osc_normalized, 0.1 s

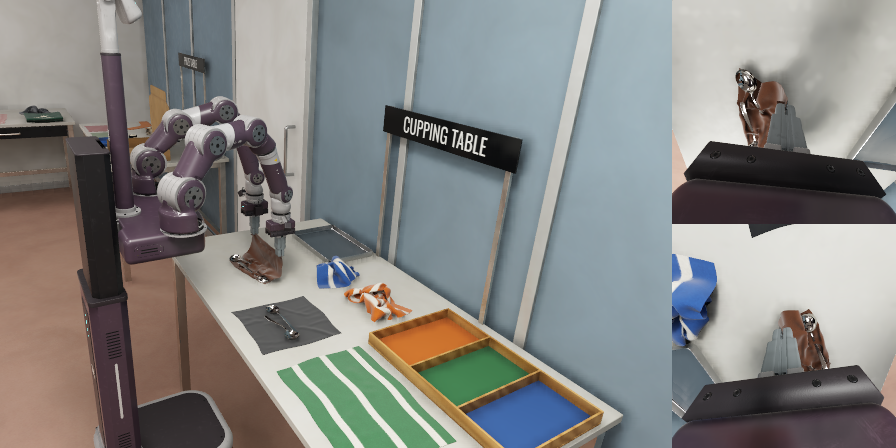R 438 -58 119, -1 0 -100, -100 1 1, 2. L 438 165 120, -1 0 -100, 100 -1 -1, 2. Base. Camera -324 -1560 885, 52 78 -36, 84 -53 6

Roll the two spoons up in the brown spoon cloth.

[0.055, -0.003, -0.054, 0.000, 0.000, 0.000, 1.00, 0.051, 0.002, -0.054, 0.000, 0.000, 0.000, 1.00, 0.000, 0.000, 0.000]
